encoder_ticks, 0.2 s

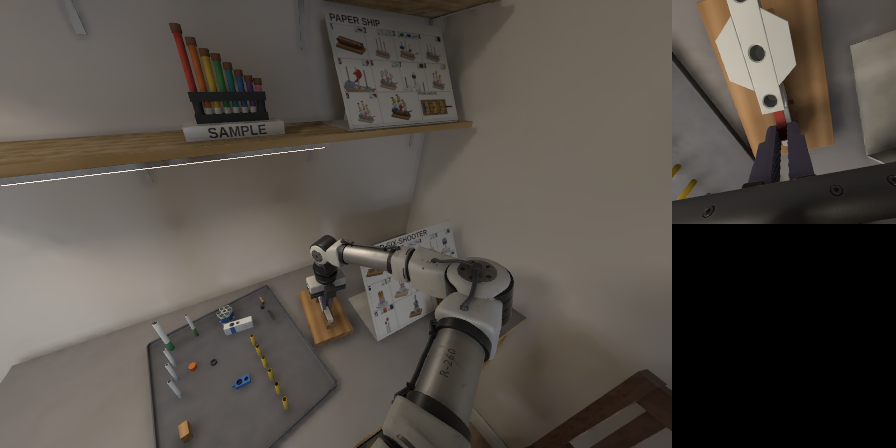R joints 46 99 -105 102 97 -74 -148, 746 29 95, 0 0 -100, 37 -93 0, 9. Torso joints 684. Base. Head 0 31. Camera 260 0 699, 85 0 -52, 0 -100 0
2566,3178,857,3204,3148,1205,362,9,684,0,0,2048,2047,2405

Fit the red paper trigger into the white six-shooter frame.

2561,3177,859,3193,3149,1202,358,0,684,0,0,2048,2049,2404
